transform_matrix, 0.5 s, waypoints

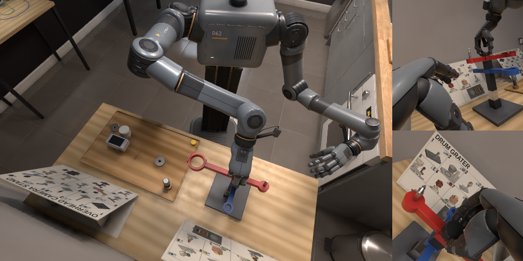R 599 42 288, 1 0 -100, 98 -18 1, 30, tips 17 22 123, 26 70 125, 6 68 124, -14 42 57. L 494 353 209, 15 -73 -67, -68 41 -61, 96, tips 17 13 122, 29 -106 123, 6 -107 125, -18 -107 121. Base. Camera 842 -93 976, -51 -3 -86, -8 100 1
right matrix: 0.175 0.985 0.005 0.599 0.985 -0.175 -0.001 0.042 0.000 0.005 -1.000 0.288; gripper: 0.030; thumb: 0.017 0.022 0.123; index: 0.026 0.070 0.125; middle: 0.006 0.068 0.124; ring: -0.014 0.042 0.057
left matrix: -0.718 -0.680 0.148 0.494 -0.543 0.414 -0.730 0.353 0.435 -0.605 -0.667 0.209; gripper: 0.096; thumb: 0.017 0.013 0.122; index: 0.029 -0.106 0.123; middle: 0.006 -0.107 0.125; ring: -0.018 -0.107 0.121
base: 0.000 0.000 0.000

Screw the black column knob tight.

right matrix: 0.778 0.629 -0.003 0.597 0.629 -0.778 -0.004 0.044 -0.005 0.001 -1.000 0.288; gripper: 0.016; thumb: 0.021 0.049 0.115; index: 0.025 0.055 0.121; middle: 0.006 0.057 0.120; ring: -0.013 0.042 0.057
left matrix: -0.718 -0.680 0.148 0.494 -0.543 0.414 -0.731 0.353 0.436 -0.605 -0.666 0.209
